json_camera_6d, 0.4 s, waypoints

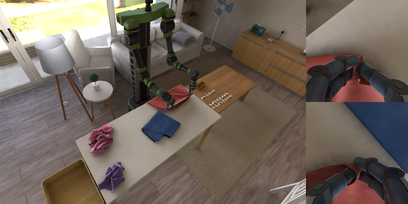R 167 73 1670, -5 67 74, -95 20 -25, 0, tips 0 -3 145, 12 3 146, -12 5 147. L 429 -97 1838, -5 66 75, -2 75 -67, 0, tips 0 7 146, 12 -5 146, -12 -5 148. Base. Camera 2140, 5 -66 -75
{"right": {"position": [0.167, 0.073, 1.670], "rotation": [0.315, 0.716, -0.622, -0.948, 0.204, -0.245], "gripper": 0.000, "thumb": [0.000, -0.003, 0.145], "index": [0.012, 0.003, 0.146], "middle": [-0.012, 0.005, 0.147]}, "left": {"position": [0.429, -0.097, 1.838], "rotation": [0.999, 0.049, 0.018, -0.025, 0.746, -0.666], "gripper": 0.000, "thumb": [0.000, 0.007, 0.146], "index": [0.012, -0.005, 0.146], "middle": [-0.012, -0.005, 0.148]}, "base": [0.000, 0.000, 0.000]}

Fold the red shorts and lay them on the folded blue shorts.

{"right": {"position": [0.171, 0.080, 1.669], "rotation": [0.316, 0.719, -0.619, -0.947, 0.203, -0.248], "gripper": 0.000, "thumb": [0.000, 0.030, 0.122], "index": [0.012, -0.022, 0.131], "middle": [-0.012, -0.021, 0.131]}, "left": {"position": [0.434, -0.090, 1.838], "rotation": [0.999, 0.051, 0.020, -0.025, 0.749, -0.662], "gripper": 0.000, "thumb": [0.000, -0.026, 0.123], "index": [0.012, 0.021, 0.131], "middle": [-0.012, 0.024, 0.131]}, "base": [0.072, 0.006, 0.000]}
